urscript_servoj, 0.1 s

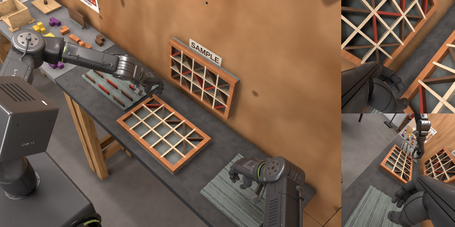R joints 96 64 -97 96 123 -65 -57, 500 -253 131, 0 0 -100, 17 99 0, 14, tips 13 26 104, 20 53 105, 5 53 105, -9 33 55, -17 33 50. L joints 100 49 -117 98 63 -42 52, 601 214 61, 3 0 -100, -98 21 -2, 16, tips 13 -25 104, 20 -53 105, 6 -54 105, -9 -34 55, -18 -33 50. Torso joints 705. Base. Camera 41 -435 995, 45 45 -78, 71 -70 0
servoj([1.6720, 1.1254, -1.6927, 1.6668, 2.1406, -1.1365, -0.9899]) # right
rq_move(211) # right
set_thumb([0.013, 0.026, 0.104]) # right
set_index([0.020, 0.053, 0.105]) # right
set_middle([0.005, 0.053, 0.105]) # right
set_ring([-0.009, 0.033, 0.055]) # right
set_little([-0.017, 0.033, 0.050]) # right
servoj([1.7517, 0.8563, -2.0363, 1.7018, 1.0950, -0.7284, 0.9103]) # left
rq_move(206) # left
set_thumb([0.013, -0.025, 0.104]) # left
set_index([0.020, -0.053, 0.105]) # left
set_middle([0.006, -0.054, 0.105]) # left
set_ring([-0.009, -0.034, 0.055]) # left
set_little([-0.018, -0.033, 0.050]) # left
set_torso([0.705])
set_base([0.000, 0.000, 0.0000])

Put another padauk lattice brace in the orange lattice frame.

servoj([1.6782, 1.1250, -1.6907, 1.6667, 2.1418, -1.1433, -0.9854]) # right
rq_move(210) # right
set_index([0.019, 0.052, 0.105]) # right
set_little([-0.018, 0.033, 0.050]) # right
servoj([1.7720, 0.9007, -2.0706, 1.5832, 1.1821, -0.7236, 0.8628]) # left
rq_move(204) # left
set_torso([0.701])
